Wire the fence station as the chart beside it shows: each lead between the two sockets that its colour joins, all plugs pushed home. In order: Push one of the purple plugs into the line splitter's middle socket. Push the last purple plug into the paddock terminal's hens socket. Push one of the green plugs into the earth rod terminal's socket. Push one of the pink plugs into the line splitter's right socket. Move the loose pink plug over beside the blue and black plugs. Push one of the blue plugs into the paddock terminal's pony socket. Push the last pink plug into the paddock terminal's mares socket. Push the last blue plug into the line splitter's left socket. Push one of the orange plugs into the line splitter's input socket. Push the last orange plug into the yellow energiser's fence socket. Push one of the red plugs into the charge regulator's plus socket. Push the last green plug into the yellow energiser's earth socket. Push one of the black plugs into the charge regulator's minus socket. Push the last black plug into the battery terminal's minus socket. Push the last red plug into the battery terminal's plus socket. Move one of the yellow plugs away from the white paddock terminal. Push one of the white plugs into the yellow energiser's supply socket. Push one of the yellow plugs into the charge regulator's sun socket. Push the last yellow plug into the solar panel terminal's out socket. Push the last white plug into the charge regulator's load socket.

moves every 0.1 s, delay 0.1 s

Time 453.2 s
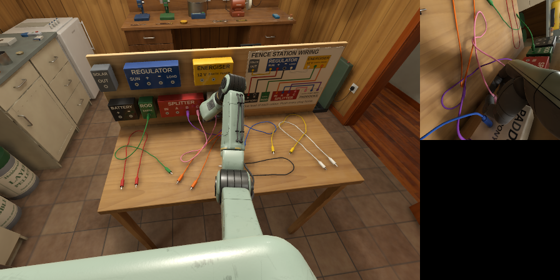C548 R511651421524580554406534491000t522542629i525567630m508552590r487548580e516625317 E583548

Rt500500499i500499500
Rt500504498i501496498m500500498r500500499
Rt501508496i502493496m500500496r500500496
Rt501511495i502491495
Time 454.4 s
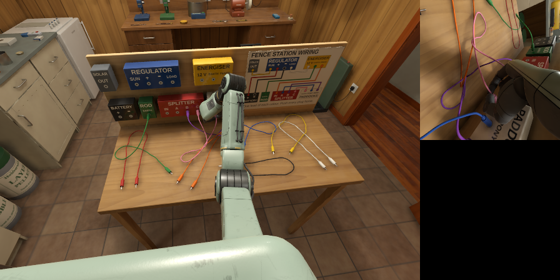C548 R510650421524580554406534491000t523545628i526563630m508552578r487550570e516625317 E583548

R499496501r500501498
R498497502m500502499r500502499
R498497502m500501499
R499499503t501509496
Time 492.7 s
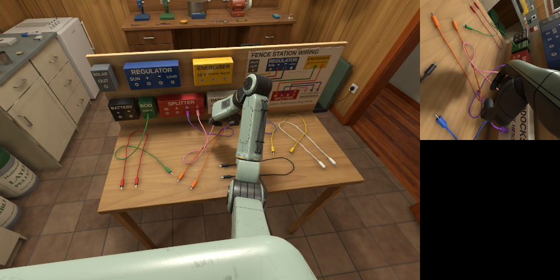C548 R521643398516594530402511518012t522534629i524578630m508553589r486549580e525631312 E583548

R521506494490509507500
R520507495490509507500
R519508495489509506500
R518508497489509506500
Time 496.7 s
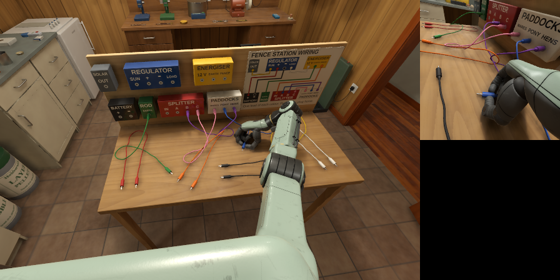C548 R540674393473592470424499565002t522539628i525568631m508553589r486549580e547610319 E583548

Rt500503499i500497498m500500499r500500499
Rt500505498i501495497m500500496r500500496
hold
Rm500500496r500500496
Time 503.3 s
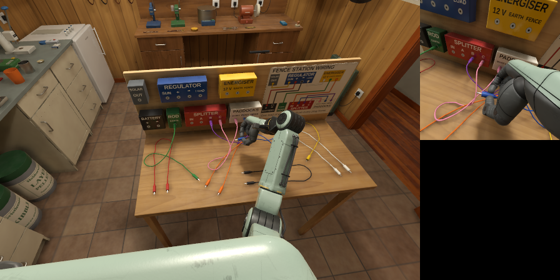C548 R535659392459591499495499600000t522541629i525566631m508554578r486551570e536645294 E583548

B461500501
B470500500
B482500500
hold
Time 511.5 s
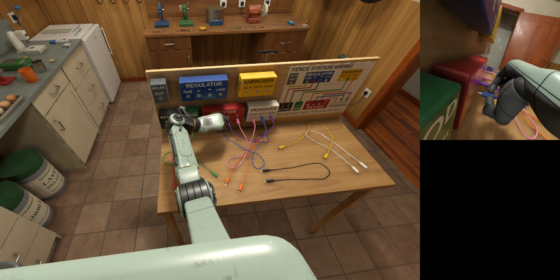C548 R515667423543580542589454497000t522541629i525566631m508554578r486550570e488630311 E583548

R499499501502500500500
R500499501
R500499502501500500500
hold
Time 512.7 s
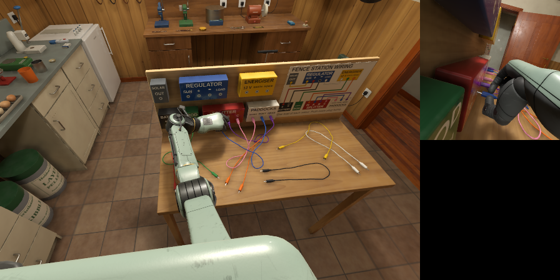C548 R515666424543579545589454495000t522541629i525566631m508554578r486550570e488629312 E583548

Rm500500498r500501498
R500499501
R500500502
Rm500500499
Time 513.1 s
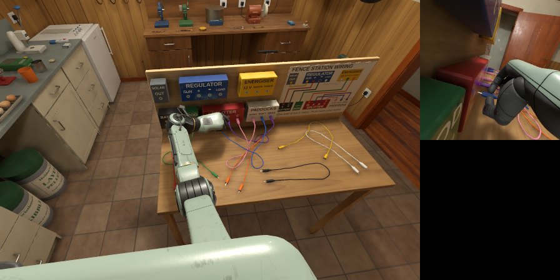C548 R515666425543579545589454495000t522541629i525566631m508554576r486551568e488629312 E583548

R500499502
R500499502
R500500503t502507497i502493496
Rt502508496i502491495
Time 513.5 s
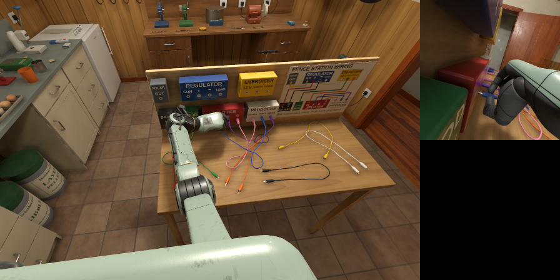C548 R515666425543579545589454495000t521541629i525566631m508554576r486551568e488628313 E583548

Rt502510496
Rt502511495i501489494
Rt503512495i502489493
R501500501i502488493
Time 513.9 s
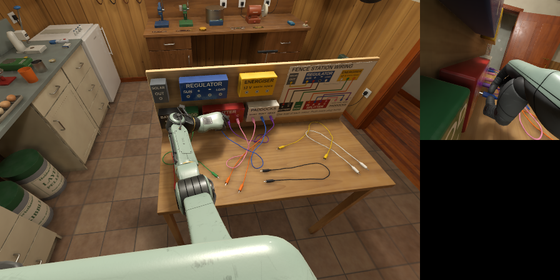C548 R515666426543579545589454495000t520541629i525566631m508554576r486551568e488627313 E583548

hold
hold
hold
Rt503510496i502491495
Rt501503499i501497499
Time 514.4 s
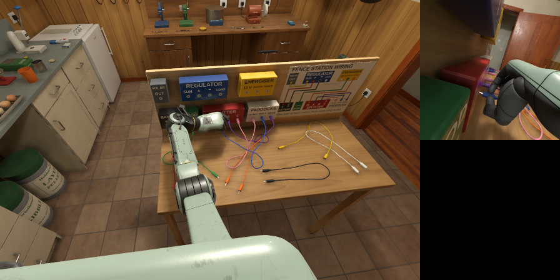C548 R515666426543579545589454496000t520541629i525565631m508554576r486551568e488627313 E583548

Rt500499500i500501500
hold
Rt500499500
Rt500499500i499501500
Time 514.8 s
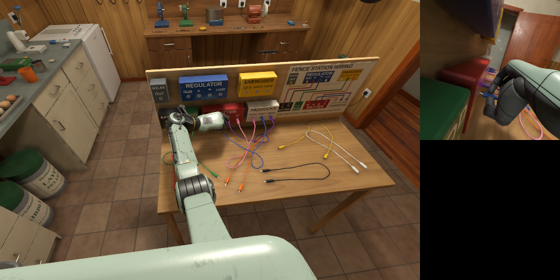C548 R515666426543579545589454495001t520540629i525566631m508554576r486551568e488627313 E583548

Rt500496500i499504500
Rt501493500i499509499m500499504r500499503
Rt502494500i499508500m500499507r500498507
Rt502498500m500500507r500497508
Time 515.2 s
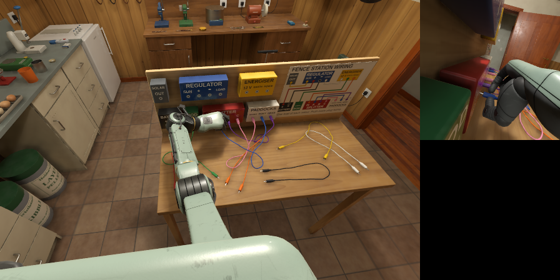C548 R515666426543579545589454495007t520536629i524571631m508553577r486551569e488627313 E583548

Rt501502500m500500507r500499506
Rt500503500m500500507r500499505
Rr500500503
R501501497500498501500r500500502
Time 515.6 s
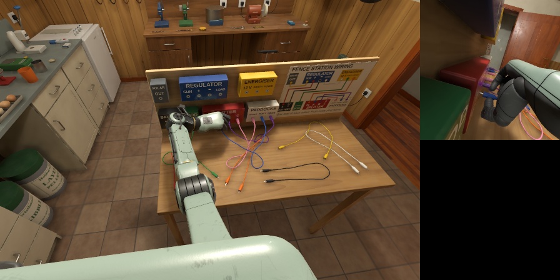C548 R515666426543579545589454495010t522535629i523576631m508553587r486549578e488627313 E583548

R501501495499496501500t500501500
R502502493499495501500
R502501493500495501500
R502502493500495501500
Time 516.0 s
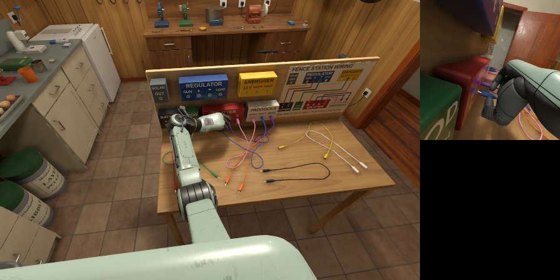C548 R515667424539580546590456500008t522537629i523576631m508553589r486549579e490633309 E583548

R501502494499496501500
R501501496500497501500
R500500499
R500500500500500500500
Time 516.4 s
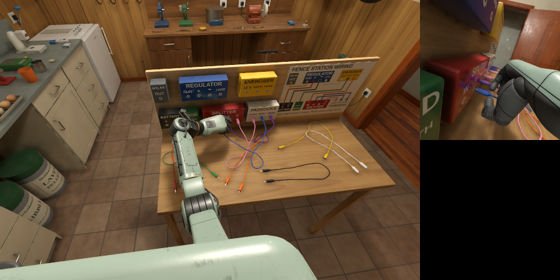C548 R515667422535581548590457506008t522537629i523576631m508553589r486549579e492639304 E583548

hold
Rt500501500i500498500
R499499499t500504500i501494500
R498499499
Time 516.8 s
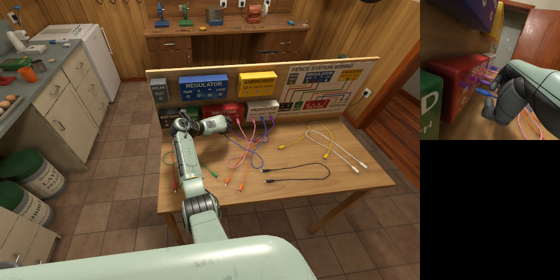C548 R515668422535581548590457506008t522537629i523575631m508553589r486549579e492639304 E583548

Ri501494500
Rt500503500i500494500
R500500499i500494500
Rt500504499i500499499
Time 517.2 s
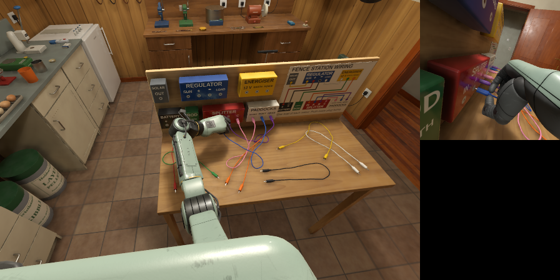C548 R515667422535581548590457506000t522541629i524568631m508553589r486549579e491639304 E583548

Rt500504499i500501499
Rt500501499i500498499
Rt501501499i501494498m500500499r500500498
Rt501502498i501493497m500500496r500500496
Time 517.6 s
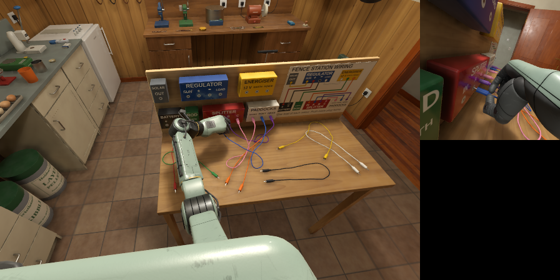C548 R515667421535581548590457506000t522544629i525567631m508553589r486549579e491639304 E583548

hold
Rt500504498i501495498m500500496r500500497
Rt500505498m500500496r500500497
R500499501t500506497i501494497m500500496r500500497
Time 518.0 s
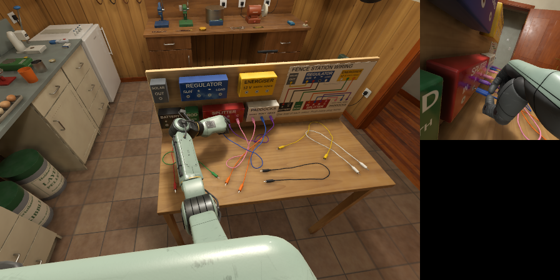C548 R515667421535581548590457506000t522542629i525565631m508553585r486549575e491639304 E583548

R500498501m500500496r500501497
R500497502t501506497i501493496m500500496r500501497
R499498503t501507497i501492496r500501497
R499499503t502508496i502491495m500500497r500501497
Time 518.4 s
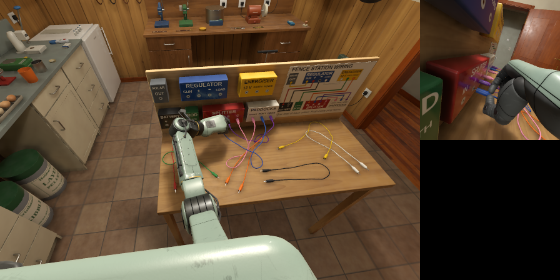C548 R515667422535581548590457506000t522543629i525565631m509553579r486549571e491639304 E583548

R499499504t502509496m500501497
R499499504t502511495i502489494r500501498
R499499504r500501499
hold
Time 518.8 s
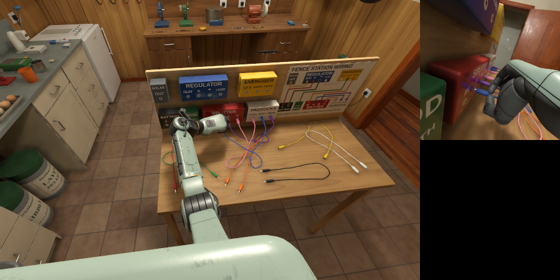C548 R515667423535581548590457506000t522543629i525565631m509554576r486551568e491638305 E583548

Rt502511495
hold
hold
R499499504
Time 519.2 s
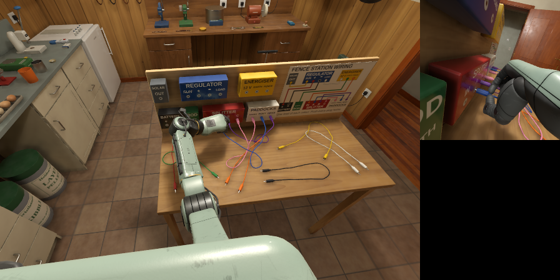C548 R515667423535581548590457506000t521543629i525565632m509554576r486551568e491638305 E583548

R499499505
R498500506
R498500506
R498500507
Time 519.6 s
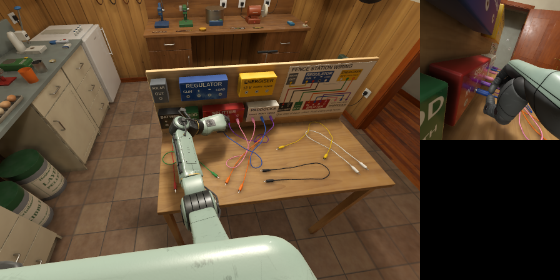C548 R515667424535581548590457506000t521543629i525565631m509554576r486551568e491637306 E583548

R498500508
R499501507
R499501506
hold
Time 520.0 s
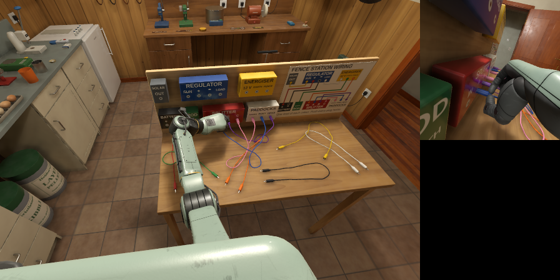C548 R515667425535580548590457506000t521543629i525565631m509554575r486551568e491636307 E583548

R498500506
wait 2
R498500505
R499500503
R499500502
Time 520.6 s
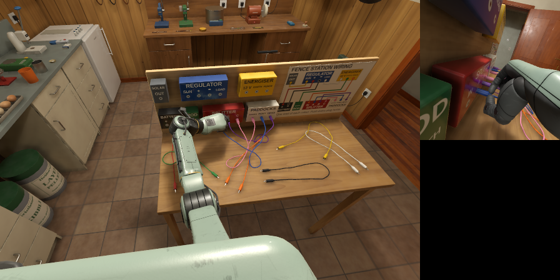C548 R515667425535580548590457506000t521543629i525565631m509554575r486551568e491636307 E583548

R499499501
R499499499
R499500498
Rt502510495
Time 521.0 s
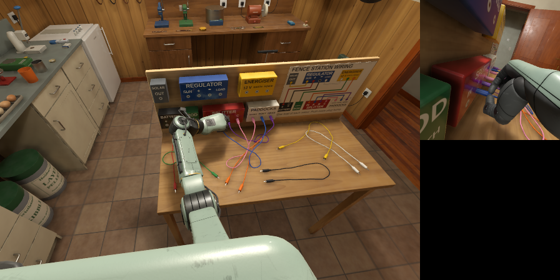C548 R515667424535581548590457506000t522543629i525564631m509554575r486551568e491637306 E583548

hold
R500499499t501511494i502489494
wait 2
R500499500t501507496i501494496m500499503r500499502
Rt501499498i500504498m500498508r500497507
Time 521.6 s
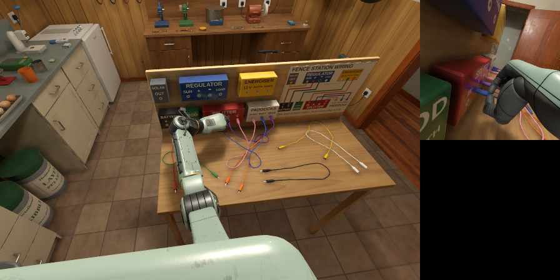C548 R515667423535581548590457506000t522543629i525564631m509554575r486551568e491637306 E583548

Rt501494499i499511499m499500510r500498508
Rt500493500i498512500m499500509r500499507
R499500500m500500506r500500506
Rm500500504
